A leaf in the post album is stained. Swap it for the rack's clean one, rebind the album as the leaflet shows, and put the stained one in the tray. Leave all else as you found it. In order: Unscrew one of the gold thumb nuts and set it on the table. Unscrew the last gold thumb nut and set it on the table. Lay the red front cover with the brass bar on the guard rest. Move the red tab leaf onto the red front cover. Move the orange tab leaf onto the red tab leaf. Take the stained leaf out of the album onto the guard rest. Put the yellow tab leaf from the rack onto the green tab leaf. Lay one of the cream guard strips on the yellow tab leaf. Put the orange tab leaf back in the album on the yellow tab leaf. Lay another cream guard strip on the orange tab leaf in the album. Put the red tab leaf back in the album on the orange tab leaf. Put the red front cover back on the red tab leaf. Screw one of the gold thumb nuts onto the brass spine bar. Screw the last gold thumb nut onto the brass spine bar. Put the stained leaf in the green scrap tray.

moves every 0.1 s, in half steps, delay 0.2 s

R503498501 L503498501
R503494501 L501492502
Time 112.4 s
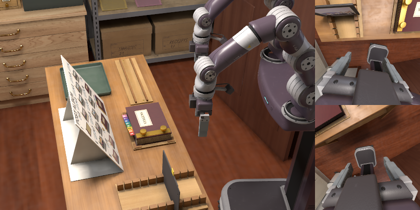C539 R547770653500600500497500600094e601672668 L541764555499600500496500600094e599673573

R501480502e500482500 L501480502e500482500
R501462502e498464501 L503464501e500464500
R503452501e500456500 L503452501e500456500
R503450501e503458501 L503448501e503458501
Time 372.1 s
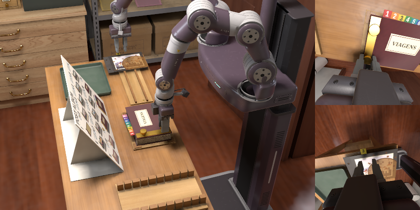C539 R462799731500600500596500527028e502690710 L510797588501600500473500596023e538677588

L502500499500602500500
L502498499500602500500
L502500499501602502500
L502500499501602502500
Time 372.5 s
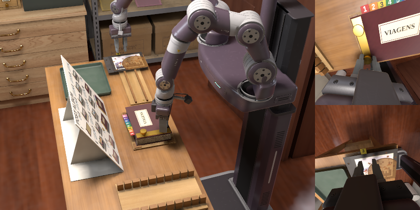C539 R462799731500600500596500527028e502690710 L510797588500600500526500596023e538677589

L502498499500602500500
L502498499502602499500
L503500501502604499500
L503500501500602500500
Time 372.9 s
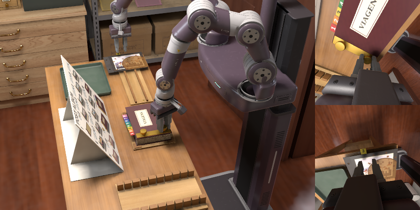C539 R462799731500600500596500527028e502690710 L510797588500600500587500549023e538676589

L503500501500602500500
L503500501502604499500
L503500501502604499500
L504498500500602500500
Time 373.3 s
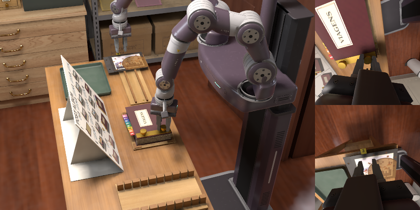C539 R462799731500600500596500527028e502690710 L510797588500600500596500473023e538677589

L504500500500602500500
L503500498502594499500
L503498498502558499500
L503498498500520500500
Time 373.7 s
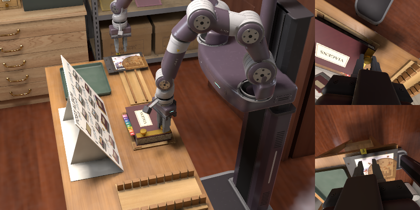C539 R462799731500600500596500527028e502690710 L510797588500600499547500412023e538676589

hold
hold
L503500498500500500514
L503500498500500500510
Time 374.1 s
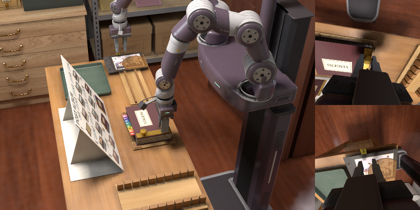C539 R462799731500600500596500527028e502689710 L510797588500600500523500403023e538676589

L502498499500492500500
L502498499500454500500
L502498499500414500500
L502498499500396500500
